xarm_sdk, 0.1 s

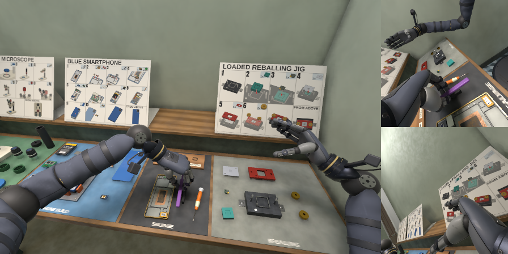R 589 -198 1008, 13 99 -6, 90 -10 42, 96, tips 15 -12 123, 21 106 124, 4 106 125, -13 107 122, -28 104 102. L 497 95 839, -1 -9 -100, -1 100 -9, 6, tips 15 -37 124, 23 -59 125, 6 -58 125, -10 -42 56, -22 -42 51. Base. Camera 138 12 1325, 82 11 -56, 14 -99 0
right.set_servo_cartesian([589.5, -198.4, 1007.5, 98.1, -65.1, 165.0])
right.set_gripper_position(850)
right.move_thumb(15.0, -12.0, 123.1)
right.move_index(21.1, 105.6, 124.2)
right.move_middle(3.9, 106.2, 125.3)
right.move_ring(-12.5, 106.7, 121.6)
right.move_little(-28.1, 104.4, 102.2)
left.set_servo_cartesian([496.5, 95.4, 839.1, -175.0, -0.8, -179.2])
left.set_gripper_position(55)
left.move_thumb(15.2, -37.3, 123.8)
left.move_index(23.4, -58.7, 124.9)
left.move_middle(6.3, -58.2, 124.7)
left.move_ring(-10.2, -41.8, 56.4)
left.move_little(-21.8, -41.6, 51.4)
base.move(0.0, 0.0, 0.0)

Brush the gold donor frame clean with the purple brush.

right.set_servo_cartesian([589.3, -198.1, 1007.7, 98.2, -65.0, 164.9])
left.set_servo_cartesian([480.0, 117.6, 840.1, -175.4, -5.9, -179.7])
left.set_gripper_position(0)
left.move_thumb(18.0, -63.0, 112.2)
left.move_index(21.3, -46.1, 120.1)
left.move_middle(5.4, -45.4, 118.0)
left.move_ring(-10.1, -43.2, 55.7)
left.move_little(-21.6, -41.5, 50.7)
base.move(0.1, 0.0, 0.0)
